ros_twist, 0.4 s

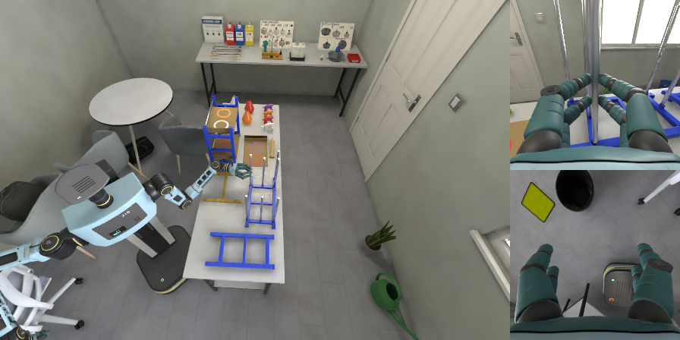R 251 -560 -6, 8 -15 -99, -100 0 -8, 112, tips 19 -66 131, 19 66 131, -19 66 131, -19 -66 131. L 214 707 172, 82 57 0, 57 -82 0, 6, tips 19 11 131, 19 -12 131, -19 -11 131, -19 12 131. Base. Camera 831 181 1262, -44 41 -80, 67 74 1

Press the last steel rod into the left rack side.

right_twist: {linear: {x: 0.000, y: 0.000, z: 0.000}, angular: {x: 0.00, y: 0.00, z: 0.00}}
right_gripper: {position: 0.112}
right_thumb: {thumb_x: 0.000, thumb_y: 0.000, thumb_z: 0.000}
right_index: {index_x: 0.000, index_y: 0.000, index_z: 0.000}
right_middle: {middle_x: 0.000, middle_y: 0.000, middle_z: 0.000}
right_ring: {ring_x: 0.000, ring_y: 0.000, ring_z: 0.000}
left_twist: {linear: {x: 0.000, y: 0.002, z: -0.022}, angular: {x: 0.03, y: 0.00, z: 0.00}}
left_gripper: {position: 0.000}
left_thumb: {thumb_x: 0.000, thumb_y: 0.003, thumb_z: 0.002}
left_index: {index_x: 0.000, index_y: 0.000, index_z: 0.000}
left_middle: {middle_x: 0.000, middle_y: 0.000, middle_z: 0.000}
left_ring: {ring_x: 0.000, ring_y: 0.000, ring_z: 0.000}
cmd_vel: {linear: {x: 0.000, y: 0.000}, angular: {z: 0.000}}
